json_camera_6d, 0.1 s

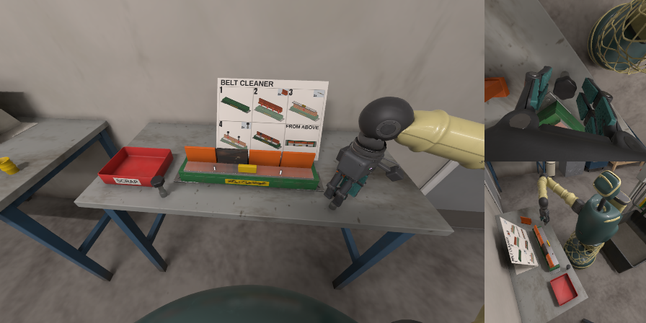R 286 88 515, 0 75 66, -87 33 -37, 57. Camera 1286, 0 -75 -67
{"arm": {"position": [0.286, 0.088, 0.515], "rotation": [0.495, 0.577, -0.649, -0.869, 0.327, -0.371], "gripper": 0.057}}

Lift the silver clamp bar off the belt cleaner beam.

{"arm": {"position": [0.286, 0.082, 0.510], "rotation": [0.495, 0.577, -0.650, -0.869, 0.328, -0.370], "gripper": 0.057}}
